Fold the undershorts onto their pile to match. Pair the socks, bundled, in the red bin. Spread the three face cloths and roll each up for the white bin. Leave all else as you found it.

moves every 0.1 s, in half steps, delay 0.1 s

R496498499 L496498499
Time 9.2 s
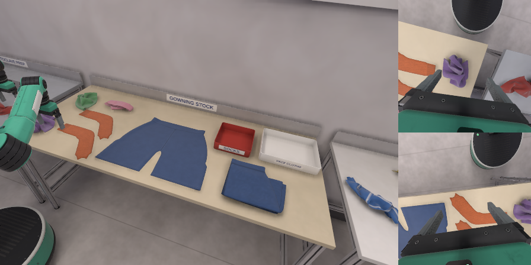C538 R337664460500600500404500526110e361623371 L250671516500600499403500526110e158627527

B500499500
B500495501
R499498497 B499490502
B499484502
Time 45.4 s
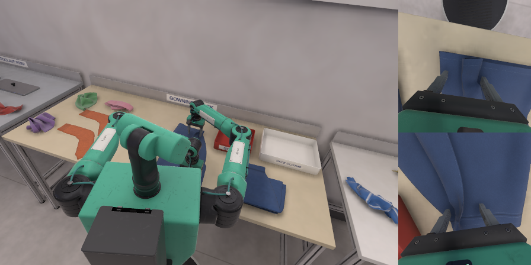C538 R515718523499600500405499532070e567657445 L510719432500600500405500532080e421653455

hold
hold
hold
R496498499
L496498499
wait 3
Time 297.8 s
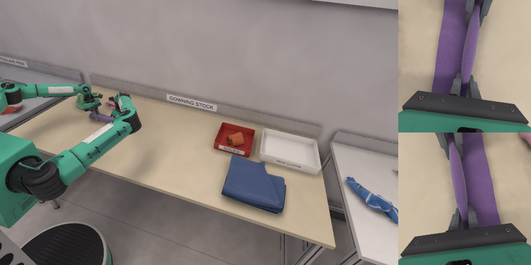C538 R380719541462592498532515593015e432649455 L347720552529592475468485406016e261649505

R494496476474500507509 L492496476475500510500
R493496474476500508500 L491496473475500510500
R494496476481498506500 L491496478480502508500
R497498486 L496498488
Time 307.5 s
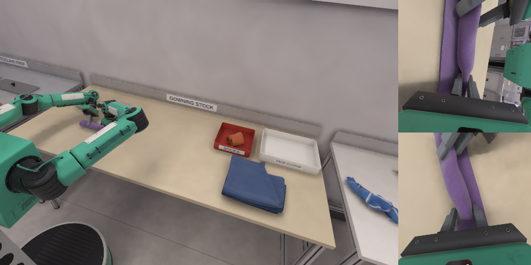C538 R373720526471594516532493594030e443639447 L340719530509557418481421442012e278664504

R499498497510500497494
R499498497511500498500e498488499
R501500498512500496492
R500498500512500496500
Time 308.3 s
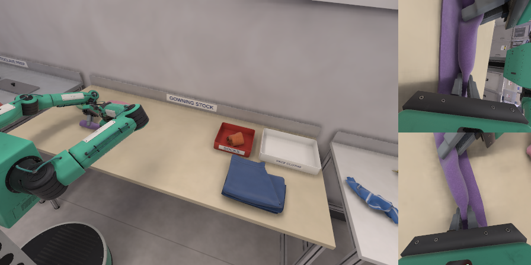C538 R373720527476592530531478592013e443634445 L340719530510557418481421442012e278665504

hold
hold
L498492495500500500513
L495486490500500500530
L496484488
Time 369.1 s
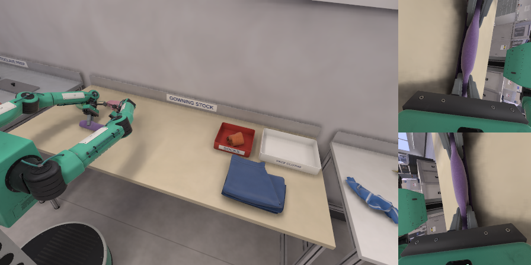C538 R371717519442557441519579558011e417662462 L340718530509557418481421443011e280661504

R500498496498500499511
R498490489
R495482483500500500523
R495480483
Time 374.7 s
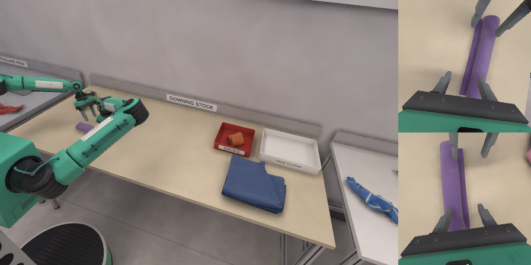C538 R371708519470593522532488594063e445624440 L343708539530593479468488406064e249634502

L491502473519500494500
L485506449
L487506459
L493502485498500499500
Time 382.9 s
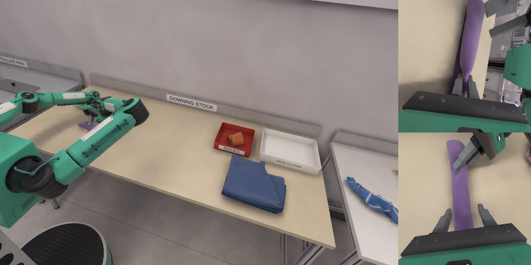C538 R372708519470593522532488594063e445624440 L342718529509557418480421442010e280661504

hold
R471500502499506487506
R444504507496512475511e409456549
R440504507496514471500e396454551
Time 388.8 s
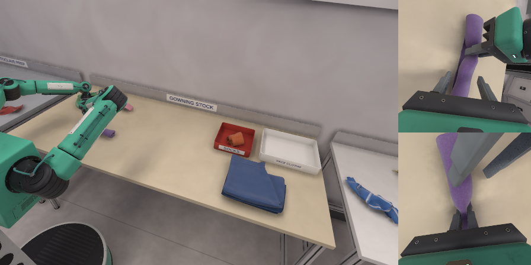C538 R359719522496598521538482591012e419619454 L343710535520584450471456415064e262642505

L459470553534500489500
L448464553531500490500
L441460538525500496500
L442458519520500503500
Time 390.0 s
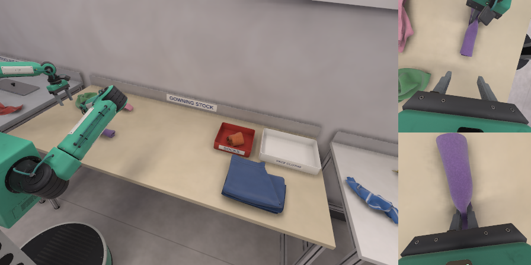C538 R358719522496598521538482591012e419619454 L309681541520598494468501405064e225616490

hold
hold
hold
hold
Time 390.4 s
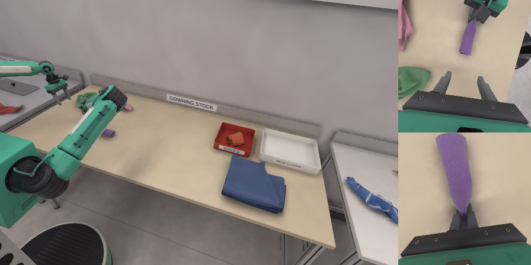C538 R358719523496598521538482591012e419619454 L308680541519598494468500405064e223615489

hold
L503496499
hold
hold
L501498496
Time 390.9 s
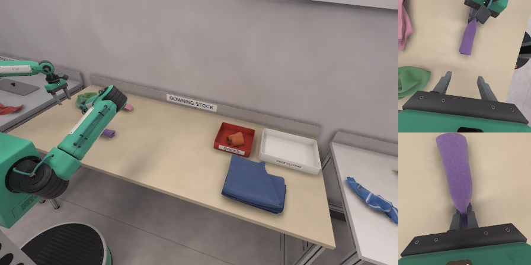C538 R358719522496598521538482591012e419619454 L308680540519598494468500405064e223615489

hold
R501490496
R501470496497500501500
R501456498
R501452498495502502500
R501452498495502502500
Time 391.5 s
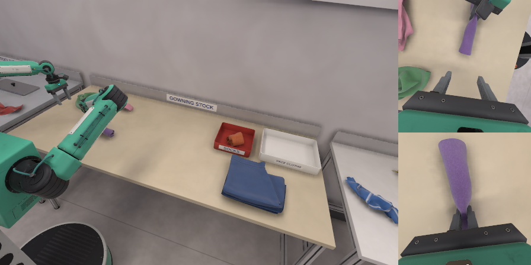C538 R358714522495598520538484591012e420617453 L308680541519598494468500405064e223615489

R503452499495500502500
R503452499495500502500e503486492
R501454496495500502500
R500462496495500502500
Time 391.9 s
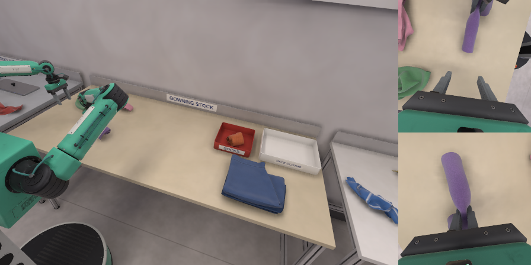C538 R359704523494599516539488591012e421614451 L308680540519598494468500405064e223615489

hold
hold
hold
R501498498
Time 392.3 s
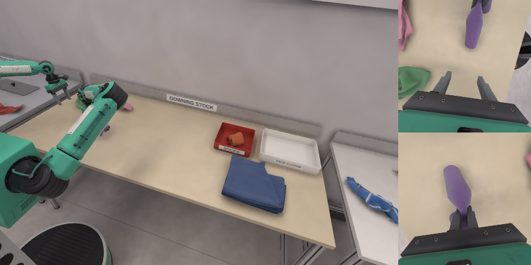C538 R358700522493599514539490592012e422612450 L308680540519598494468500405064e223615489

hold
hold
hold
hold
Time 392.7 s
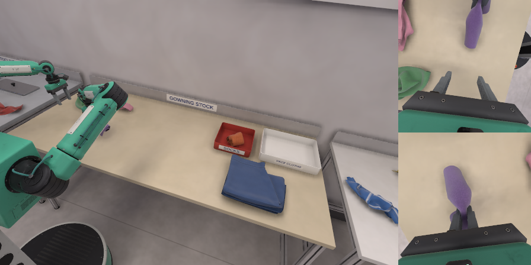C538 R358699522493599514539490592012e422612450 L308680540519598494468500405064e223615489

hold
hold
hold
hold
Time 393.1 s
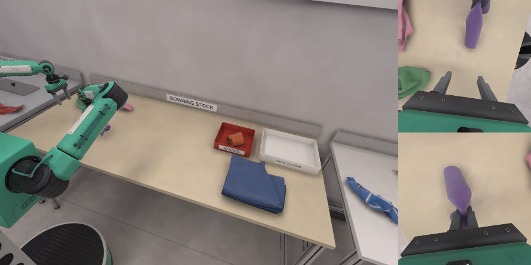C538 R358700522493599514539490592012e422612450 L308680540519598494468500405064e223615489

hold
hold
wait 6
R504510501497500501500
R506522507495500502500
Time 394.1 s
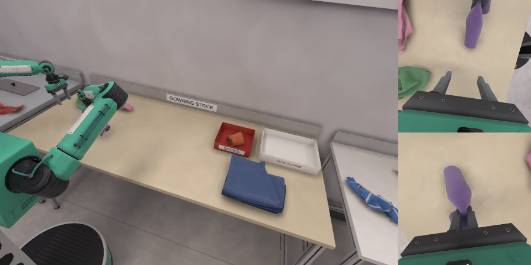C538 R358700522493599514539490592012e422612450 L308680540519598494468500405064e223615489

R506526507495500502500
R503526503495500502500
R502524501497500503500
R501524498495500502500
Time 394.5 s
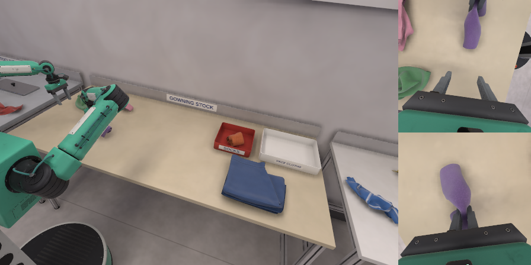C538 R359705524492599511538493592012e422617452 L308680541519598494468500405064e223615489

R500524494492500504500
R497526490490500505500
R497526486487500506500
R495526483487500506500
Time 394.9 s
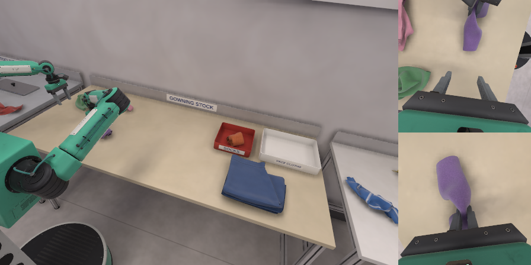C538 R359711524490599506539498592012e422622454 L308680540519598494468500405064e223615489

R495520483487500506500
R497516486485500507500
R498510489480500508500
R497506490477500511500
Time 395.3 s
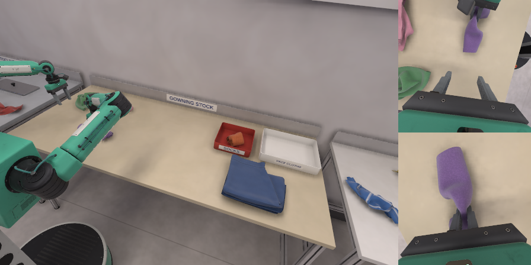C538 R358716520485599495538511592012e422629457 L308680540519598494468500405064e223615489

R497502490474500512500
R499502491474500512500
R499500491472500511500
R498500493473500509500
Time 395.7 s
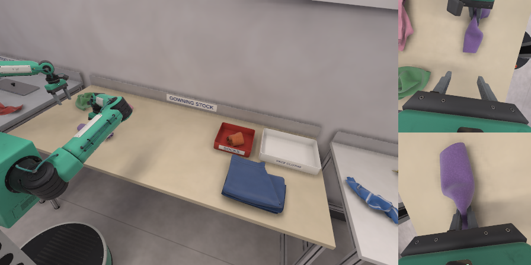C538 R357717519478595480537527589012e421635458 L308680540519598494468500405064e223615489

R498500493475500510500
R500500494474500512500
R503500497474500512500
R502500501474500512500
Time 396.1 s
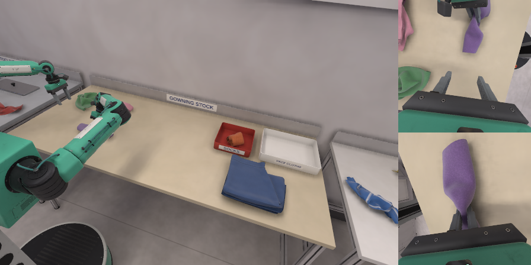C538 R357717519471588463534546582012e418643461 L308680540519598494468500405064e223615489

R502500501475500510500
R504498501475500510500
R502498501
hold
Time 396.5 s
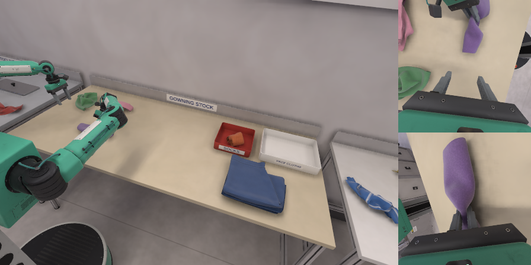C538 R357717520465578448530562572012e412651464 L308680540519598494468500405064e223615489

hold
R502498494497500501500
hold
hold
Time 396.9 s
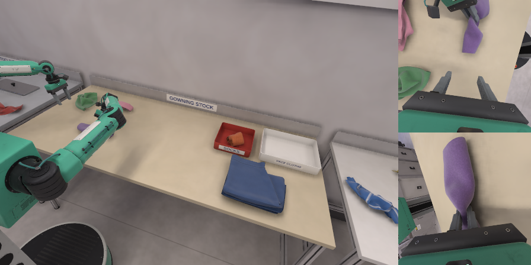C538 R357717520464576446530564571012e410652465 L308680540519598494468500405064e223615489

hold
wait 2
R503498497
hold
hold
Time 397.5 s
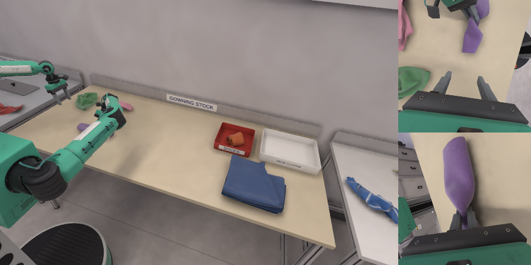C538 R357717520464576446530565570012e410653465 L308680540519598494468500405064e223615489

hold
R498490489500500500511e501492498
R494484481500500500528e508482495
R494482481
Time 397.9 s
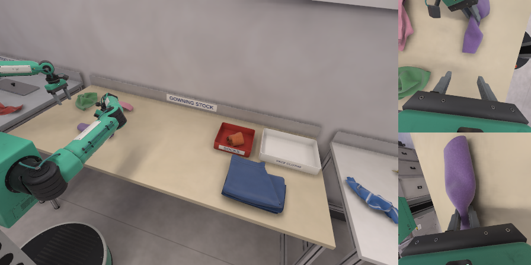C538 R357717519464576446530564571028e411652464 L308680541519598494468500405064e223615489

R497486486500500500519
R497488490
R500490494
R503494499503500499500
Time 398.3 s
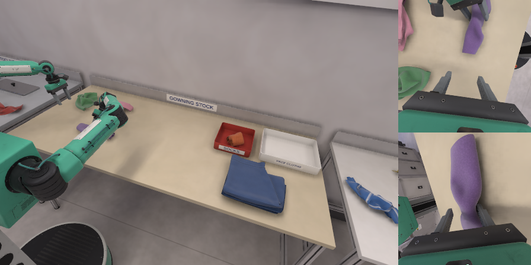C538 R356714516464576446530564571058e413648463 L308680540519598494468500405064e223615489

R506496507507500498504
R508498512510500497500
R509500516510500497500
R509500516508500496500
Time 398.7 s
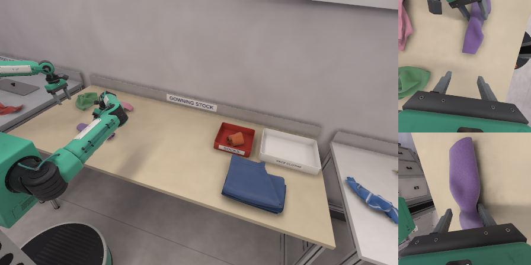C538 R357714518466579450531560574062e414647463 L308680540519598494468500405064e223615489

R508498514510500495500
R508492514518500492500
R508486514528500489500
R508480514530500488500
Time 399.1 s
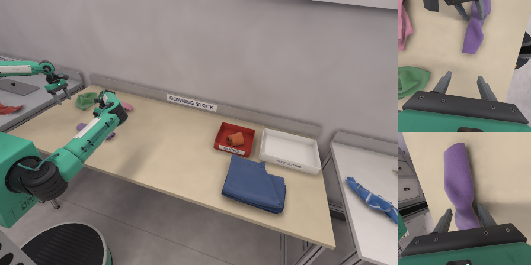C538 R359713522470586458534550580062e414644463 L308680541519598494468500405064e223615489

R507478511530500488503 L501498496500500500503
R509480510531498492500 L507502494501500498500
R512482507529498498500 L515508488500500496503
R518484504528498500500 L528516483498500493500
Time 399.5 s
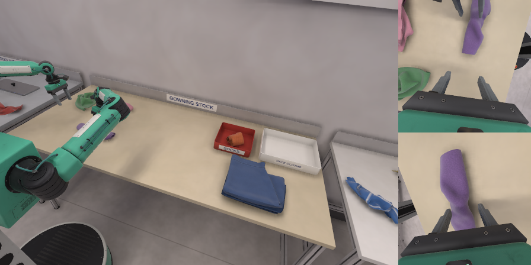C538 R360709525477595478536529589065e419635459 L309681540520598494468500405070e223615489

R520486503528498500503e534474478 L536522479498500493503
R523488502526496499500e532474476 L542530473498500493500
R525488501526496499500e533474474 L545534470498500493503
R523490500528496500500e535482475 L547536471498500493500
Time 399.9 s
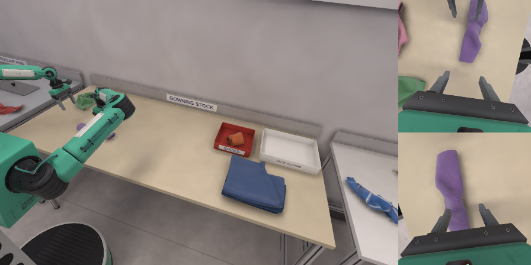C538 R364707526477597497534511594068e427628454 L317687535525597492468501405076e224617490

R524492498525498501505e535488475 L546536472498500495500
R519496490516498504500 L544536474498500493500
R512496479508500507503 L541538475500500494503
R506500466505500510500 L541542475500500494500
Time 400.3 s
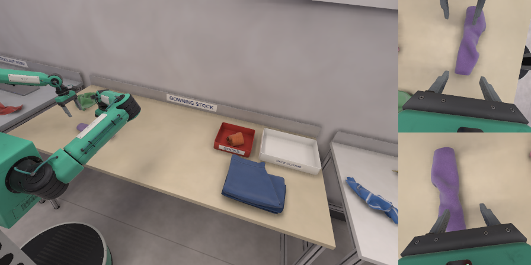C538 R369706525476596511532497595076e434624448 L326695530529595491468501405079e228620493

R506500455503500510504 L543544475500500494500
R503502446503500510500 L545548476500500494500e530520517
R501502445503500510500 L543546477500500494500e534516517
R501502462 L527528484e524512511
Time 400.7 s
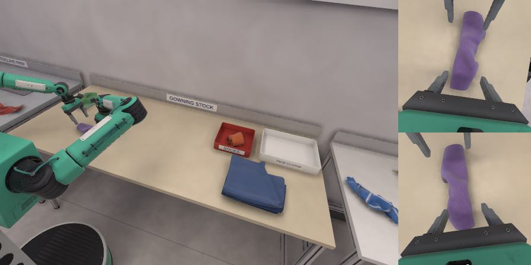C538 R369707516469594514532497595080e443624442 L336705525533594491468502405079e234624496

L509508493
R497498497
hold
hold
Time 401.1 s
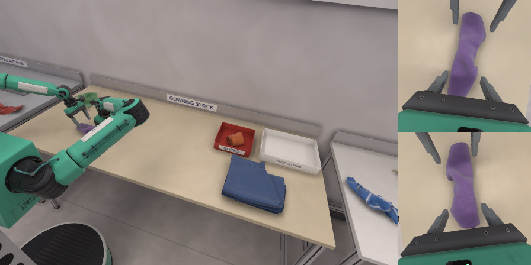C538 R369707513468594514532497595080e446624439 L338708524534594491468502405079e236625498

hold
R521510489495500490509 L479508505505500510508
R540520479491500478518 L459520513509500522515
R540524479491500473500 L458524514509500527500
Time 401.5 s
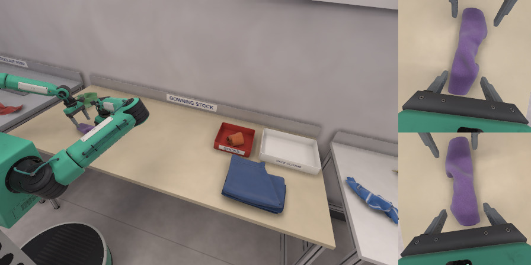C538 R372708512472595512532498595098e445623439 L335709525530595493468503405091e236624497

R530524483492500476500 L471522510507500526500
R516524491495500485500 L483524505505498517500
R506524496e486504514 L494526500
R500526496499500497500 L499526497
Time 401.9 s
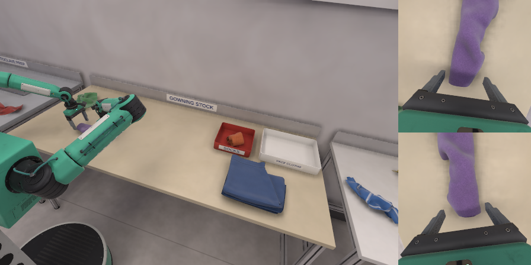C538 R378714509486599507532498595098e442621441 L329715527515599497468502405094e241622498

R499526497 L499526497
R499524497 L499524497
R501520498 L501520498
R501516498 L501516498
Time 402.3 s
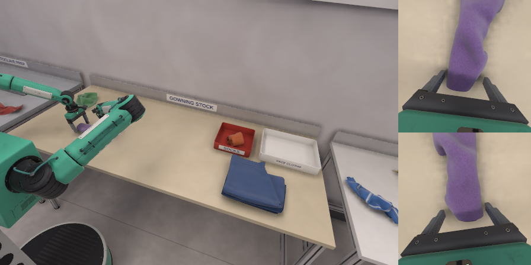C538 R378719509487599507532498595098e441622443 L329720527515599497468502405094e242624499

R501510498500500500485 L500510500500500500487
R499504502
R500500504500502500475 L501498503502500501481
R504498508 L504498508
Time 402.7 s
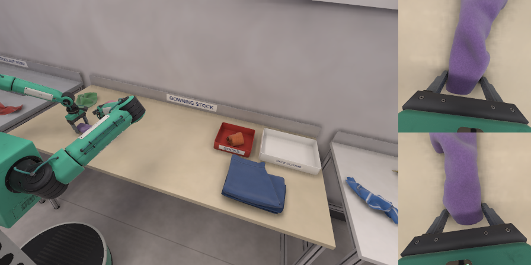C538 R378722509487599506532498595073e440624444 L329722527515599497468502405071e243626499

R505498510502500501490 L505498510500500500490
R505498510502498501490 L504498508500500500490
R504498508502500501490 L502498505502500501490
R501498503500500500490
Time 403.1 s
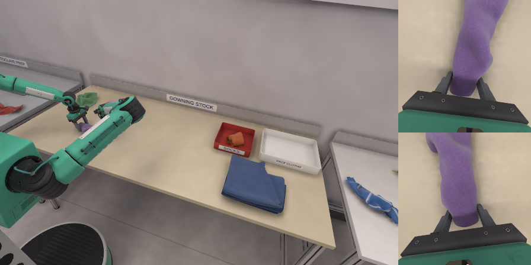C538 R379722512486599507532498595050e440625444 L330722530515599498468503405049e244626500

R501496498500500500490 L501498498500500500490
R499496497 L499496497
R499496497500500500490 L499496497498500499490
R499496497 L499496497
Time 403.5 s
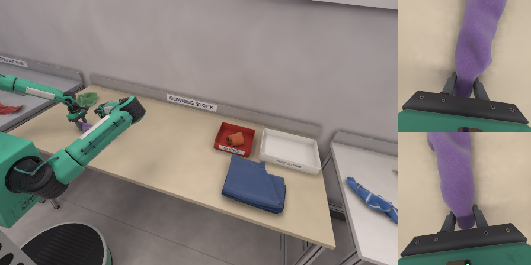C538 R379721512486599507532498595031e440625444 L330722530515599498468503405030e244626500

R499496497500500500490 L499496497500500500492
R499494497500500500490 L501494498
R501494498500500500492 L501494498500500500490
R501494498 L501494498500500500490
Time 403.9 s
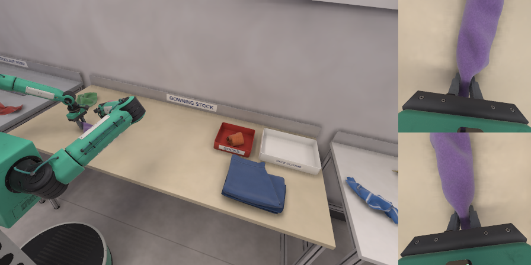C538 R379721512486599507532498595014e440625444 L330721530515599497468502405014e244626500

R501494498500500500493 L499494497500500500493
L499494497
hold
hold
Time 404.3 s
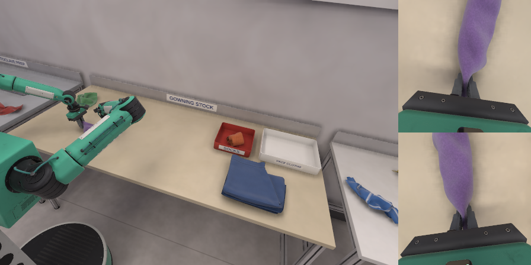C538 R379720512486599507532498595011e440624444 L330720530515599497468502405012e243626500

R501496498500500500496 L501498498
hold
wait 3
R498500499
L498498499
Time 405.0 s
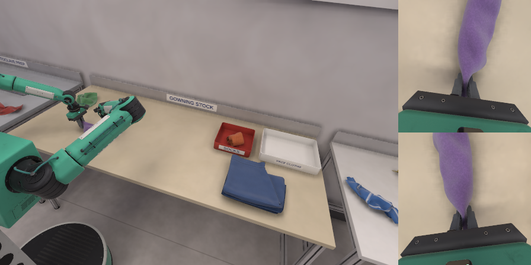C538 R379720512486599507532498595011e441624444 L330720530515599497468502405012e243626500

hold
hold
hold
R501488498 L499490497e504496500
R503478499 L497480497e503490497
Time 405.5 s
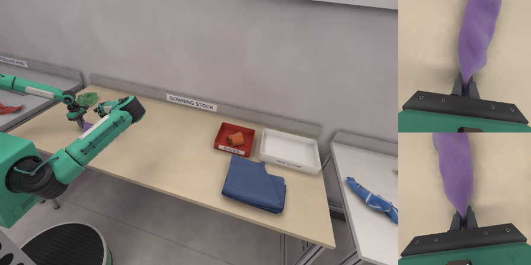C538 R379720512486599507532498595011e440624444 L330720530515599497468502405012e243626500

R504472500497500501500 L495472496497500501500
R505472498 L495472496
R503472497 L496470499
R501468496498500499500 L496468499
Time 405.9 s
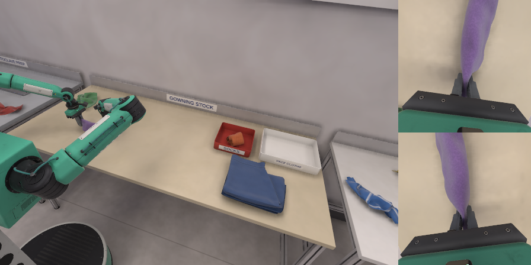C538 R380714512486599506532499595011e441623442 L329715530514599496468501405012e242623498

R501466496 L496464499
R503464497e498484495 L496464499
R503462497 L496462499
R501462496 L496462499
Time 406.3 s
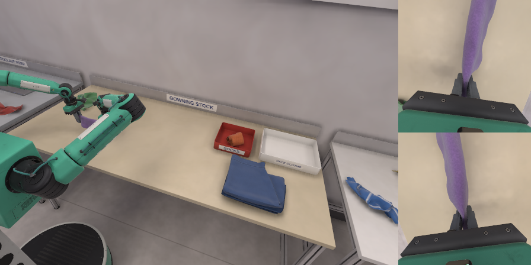C538 R380706512486599505532500595011e441618440 L329707530515599496468501405012e240620497

R503476497 L496476499
R503490497 L499490497
hold
hold
